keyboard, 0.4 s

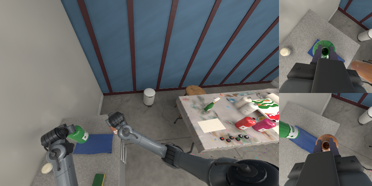R -204 642 317, -38 82 43, 74 0 67, 27. L -470 641 240, -30 82 49, 85 0 52, 27. Base. Head -36 48. Camera 1078, 0 74 67, 100 0 0

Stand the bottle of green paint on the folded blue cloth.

R> x27 L> x27 B 0 47 3.7
